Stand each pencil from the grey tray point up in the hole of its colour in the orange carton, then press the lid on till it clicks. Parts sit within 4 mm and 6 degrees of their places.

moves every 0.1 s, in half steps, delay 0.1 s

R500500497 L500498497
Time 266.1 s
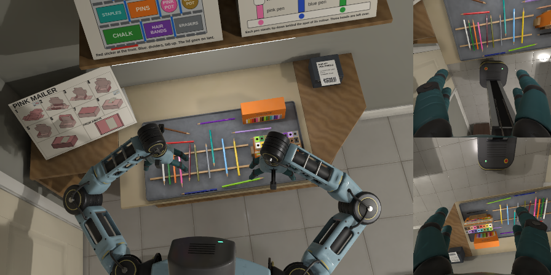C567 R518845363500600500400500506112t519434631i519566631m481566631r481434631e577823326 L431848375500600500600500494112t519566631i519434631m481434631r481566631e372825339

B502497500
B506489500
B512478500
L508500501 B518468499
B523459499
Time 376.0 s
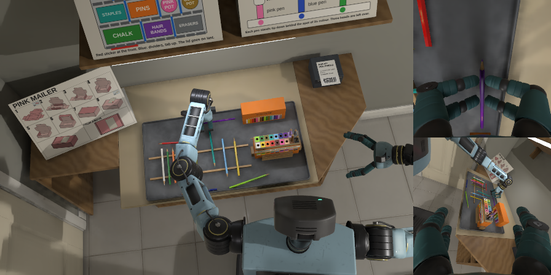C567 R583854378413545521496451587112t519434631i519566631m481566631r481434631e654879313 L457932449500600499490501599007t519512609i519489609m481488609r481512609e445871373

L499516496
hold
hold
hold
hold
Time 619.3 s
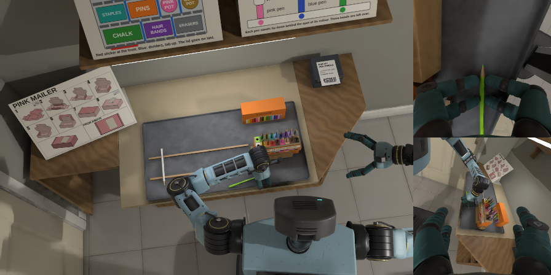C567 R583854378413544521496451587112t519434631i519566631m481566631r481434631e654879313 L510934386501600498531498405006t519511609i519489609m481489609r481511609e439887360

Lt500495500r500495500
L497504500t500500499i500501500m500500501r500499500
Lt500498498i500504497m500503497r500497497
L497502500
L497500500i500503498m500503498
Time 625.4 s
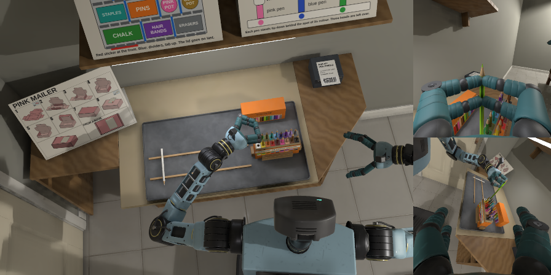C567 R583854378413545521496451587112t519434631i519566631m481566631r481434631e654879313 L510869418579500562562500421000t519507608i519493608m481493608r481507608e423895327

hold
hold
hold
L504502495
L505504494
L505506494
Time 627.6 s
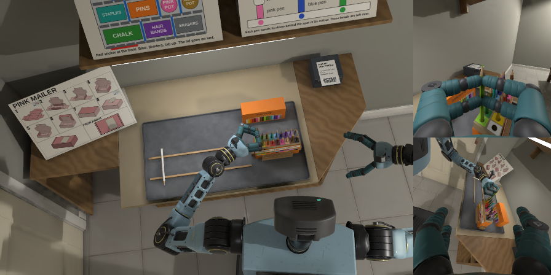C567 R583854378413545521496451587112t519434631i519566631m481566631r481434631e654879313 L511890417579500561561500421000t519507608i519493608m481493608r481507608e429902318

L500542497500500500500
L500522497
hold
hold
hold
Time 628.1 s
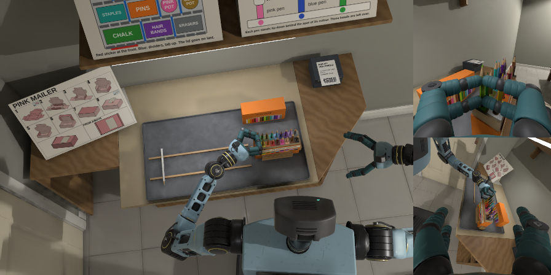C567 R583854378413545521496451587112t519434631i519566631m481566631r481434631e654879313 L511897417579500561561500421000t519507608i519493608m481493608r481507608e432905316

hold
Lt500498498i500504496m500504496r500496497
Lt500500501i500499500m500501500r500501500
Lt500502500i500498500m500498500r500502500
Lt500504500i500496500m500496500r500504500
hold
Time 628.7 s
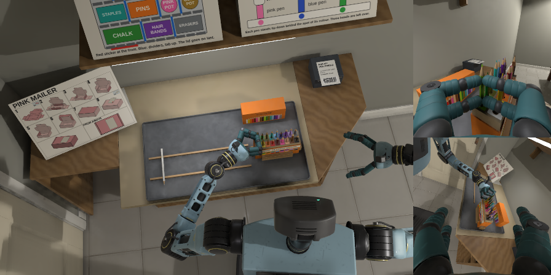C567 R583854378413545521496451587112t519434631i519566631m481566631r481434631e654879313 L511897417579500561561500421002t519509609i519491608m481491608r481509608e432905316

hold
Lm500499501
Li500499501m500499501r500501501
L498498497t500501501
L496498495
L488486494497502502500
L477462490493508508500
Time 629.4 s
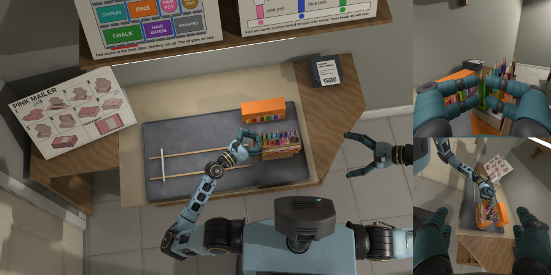C567 R583854378413544521496451587112t519434631i519566631m481566631r481434631e654879313 L511896417579501561561500421007t519512609i519488609m481489609r481512609e431904316

L456448486483516518500
L435446482472524529500
L417458478458526535500
L405474478444524535500
L398488475433514534500
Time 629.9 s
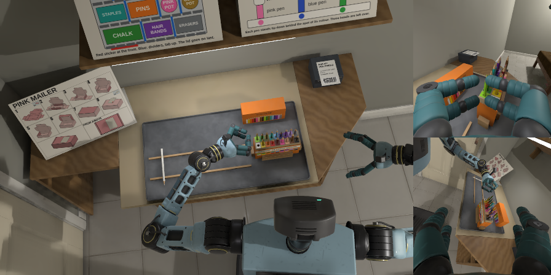C567 R583854378413544521496451587112t519434631i519566631m481566631r481434631e654879313 L498889413584527546550492414008t519512609i519488609m481488609r481512609e415885321

L395498475425504530500
L395506472420490527500
L395512472417480523500
L401518473417468523500
L403522476416458522500
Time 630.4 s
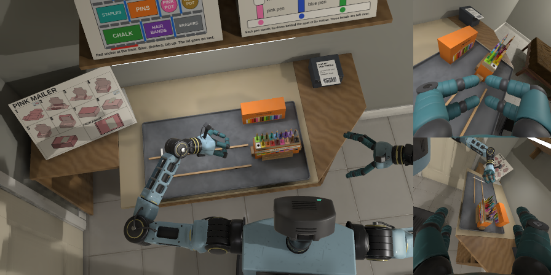C567 R583854378413544521496451587112t519434631i519566631m481566631r481434631e654879313 L477891407574561526559457432008t519512609i519488609m481488609r481512609e407865323

L409526477419450522500
L412528477420442521500
L415530477425434520500
L419530479427428520500
L421530483430422521500
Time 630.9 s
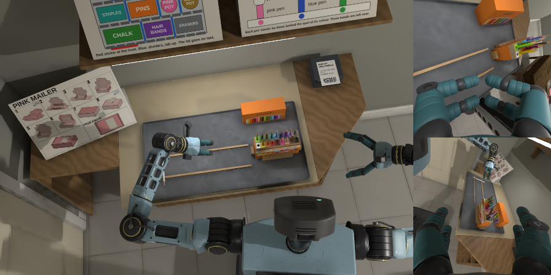C567 R583854378413545521496451587112t519434631i519566631m481566631r481434631e654879313 L459897403557581513582443491008t519512609i519488609m481488609r481512609e406859323

L424528483435418520500
L425526485439412522500
L431526485443410521500
L433526486447406520500
L438528485452404519500
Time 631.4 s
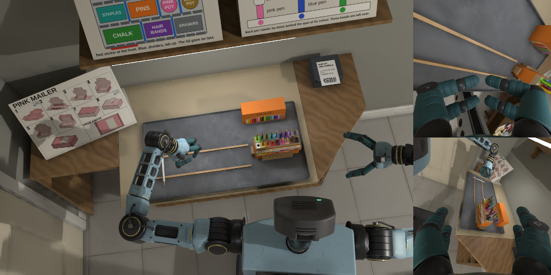C567 R583854378413545521496451587112t519434631i519566631m481566631r481434631e654879313 L444903401540591505572465561008t519512609i519488609m481488609r481512609e406857323

L439528484455402520500
L442528484459400519500
L443528485462398519500
L446530486466396518500
L449528489469394519500
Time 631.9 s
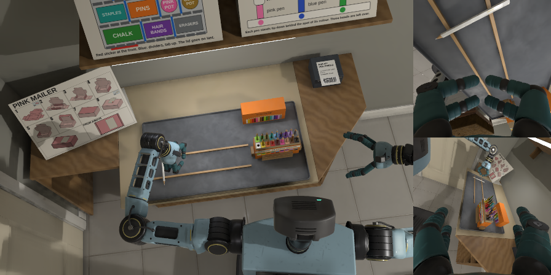C567 R583854378413545521496451587112t519434631i519566631m481566631r481434631e654879313 L431909398526596501515495599008t519512609i519488609m481488609r481512609e406859321

L453528488473394518500
L456528489476392518500e499498496
L460528488479392519500e500502493
L461526489482392519500e500502493
L463526488485392517500e501508494
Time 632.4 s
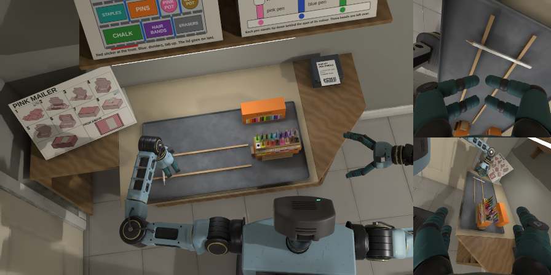C567 R583854378413545521496451587112t519434631i519566631m481566631r481434631e654879313 L422915396514599499442509581008t519512609i519488609m481488609r481512609e406861320

L464528490489392516500
L468528492491390515500
L471528492494394515500
L477528493495400514500
L482530493499418511500
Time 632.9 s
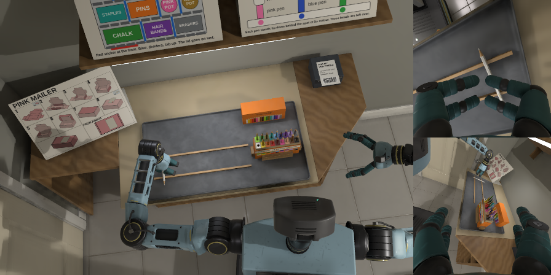C567 R583854378413545521496451587112t519434631i519566631m481566631r481434631e654879313 L415921394504600499402504518008t519512609i519488609m481488609r481512609e407863318

L488536494499440508500
L491532495499464506500
L496522495500482503500
hold
L500502497
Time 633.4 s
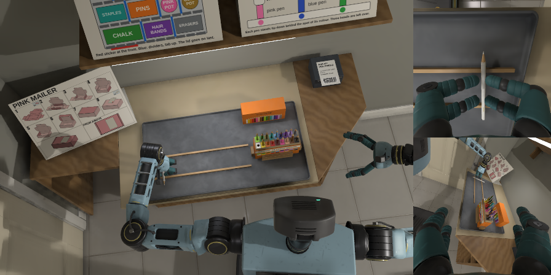C567 R583854378413545521496451587112t519434631i519566631m481566631r481434631e654879313 L413926394500600499400500491008t519512609i519488609m481488609r481512609e407864318

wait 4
L502498499
hold
hold
L501508494
L498518491
L497526492
L496526495
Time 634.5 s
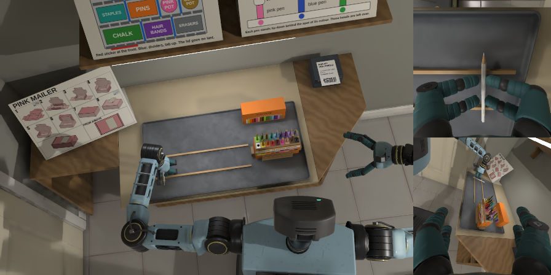C567 R583854378413545521496451587112t519434631i519566631m481566631r481434631e654879313 L413928393500600499400500491008t519512609i519488609m481488609r481512609e407865317

L499522498
L500518500
hold
hold
hold
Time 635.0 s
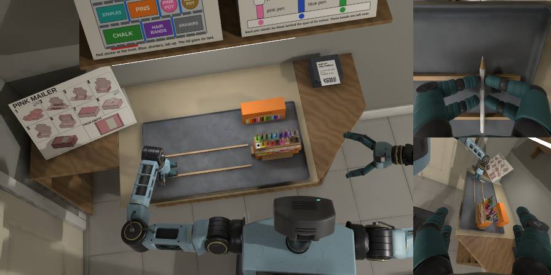C567 R583854378413545521496451587112t519434631i519566631m481566631r481434631e654879313 L412932393500600499400500491007t519512609i519488609m481488609r481512609e407864318

hold
Lt500495500i500505500m500505500r500495500
hold
L500500497t500495500i500505500m500505500r500495500
Lt500499499i500501499m500501499r500498499
L500500497t500498497i500503496m500503496r500496496
L500498497
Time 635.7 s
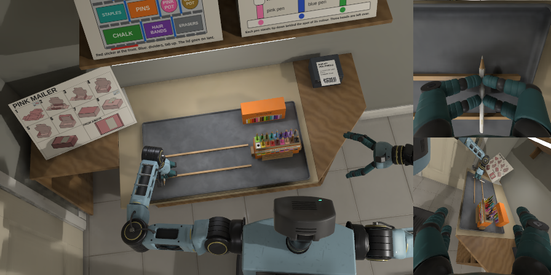C567 R583854378413545521496451587112t519434631i519566631m481566631r481434631e654879313 L412932393500600500400500491001t519508609i519491609m481491609r481509610e407864318

L500494497i500503497m500503497r500497497
L500492497t500499500i500502499m500502499
L500480497i500503499m500503499
L500466497500498500500r500497499
L502464499t500498499i500504498m500504498r500497498
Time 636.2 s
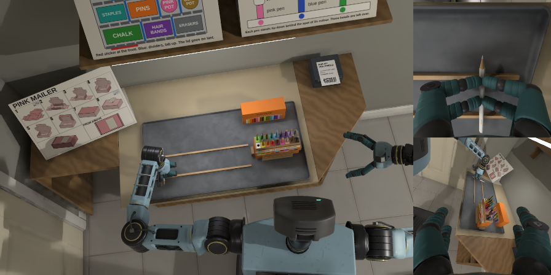C567 R583854378413545521496451587112t519434631i519566631m481566631r481434631e654879313 L412930393500600500400500491000t519507608i519493608m481492608r481507608e407865317

L502474499t500498498i500504497m500504497r500496497
Lt500497498i500505497m500505497r500495497
Li500505496m500506496r500495496
Li500506496r500494496
Lt500496497i500507495m500507495r500493495
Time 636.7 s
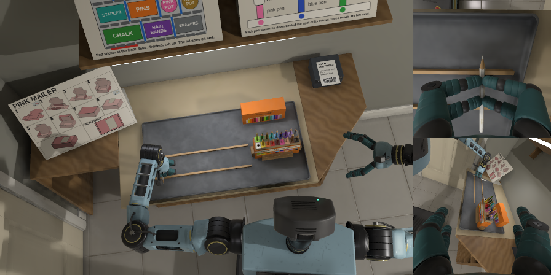C567 R583854378413545521496451587112t519434631i519566631m481566631r481434631e654879313 L412926393500600499401500490000t519507608i519493608m481493608r481507608e407865317

L500496497500504500500
L504484499502518499500t500495496i500508494m500508494r500492494
L508470501504536495500
L514462502504558492500
L521462501505576491500
L526464500507588490500
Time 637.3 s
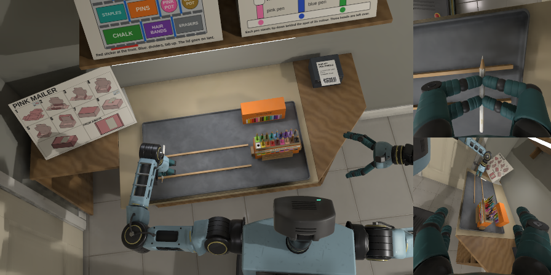C567 R583854378413545521496451587112t519434631i519566631m481566631r481434631e654879313 L414922394503600501401503512000t519507608i519493608m481493608r481507608e407866317

L528464501509594488500
L532466503510596490500
L536466505513596490500
L540466507515596491500e498488504
L543464507519596488500
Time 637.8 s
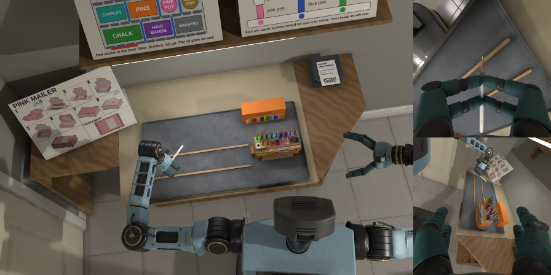C567 R583854378413545521496451587112t519434631i519566631m481566631r481434631e654879313 L421915395511599503430506571000t519507608i519493608m481493608r481507608e407865317

L545464506521596489500
L546464505524594489500
L549464505527594489500
L554464504527594489500
L555466506530592490500
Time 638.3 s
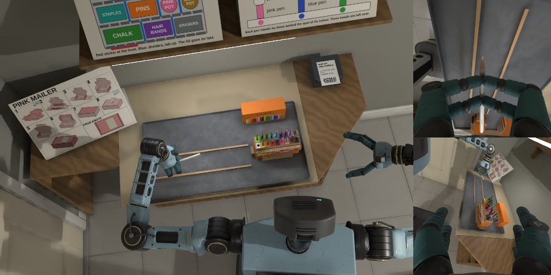C567 R583854378413545521496451587112t519434631i519566631m481566631r481434631e654879313 L430908397522597507490495599000t519507608i519493608m481493608r481507608e407865317

L558466506533590490500
L558466506538588491500
L560464506541588491500
L562462508544586491500e500498503
L563462510544584491500e499496506
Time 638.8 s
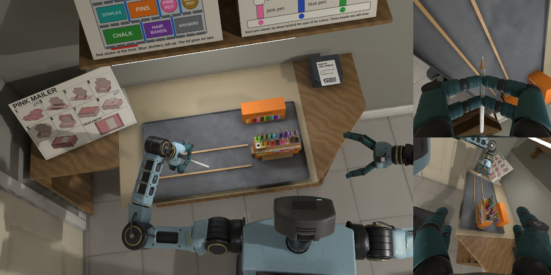C567 R583854378413545521496451587112t519434631i519566631m481566631r481434631e654879313 L443901398534593513549471582000t519507608i519493608m481493608r481507608e407866318

L566462510547582492500e499498506
L567462509550580492500e501504504
L569462510554578491500e501510502
L570462509557574492500e502512503
L573460510561570491500
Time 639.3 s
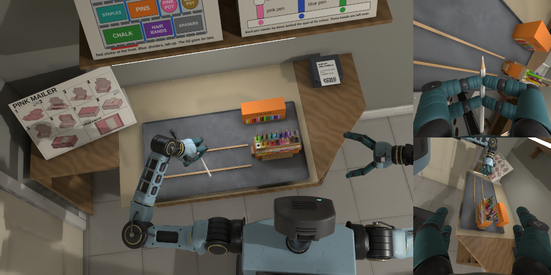C567 R583854378413545521496451587112t519434631i519566631m481566631r481434631e654879313 L457893401548586520581448528000t519507608i519493608m481493608r481507608e407866319

L576460510564568491500
L581460511567564492500
L583462512568560490500
L585460513571554491500
L587460511573548490500
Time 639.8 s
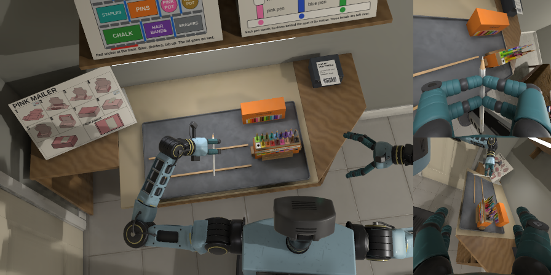C567 R583854378413545521496451587112t519434631i519566631m481566631r481434631e654879313 L473885403563571530577446465000t519507608i519493608m481493608r481507608e408869321

L587460511574542488500
L590462512575538486500
L591464513577530481500
L592466515576524477500e529564508
L593470512572516472500
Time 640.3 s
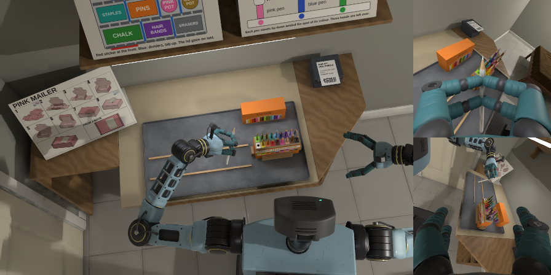C567 R583854378413545521496451587112t519434631i519566631m481566631r481434631e654879313 L492877407578547541557471423000t519507608i519493608m481493608r481507608e412878323

L590474512570510469500
L579484510560504466500
L565496508550500467500
L548510506536498472500
L532518503524496479500
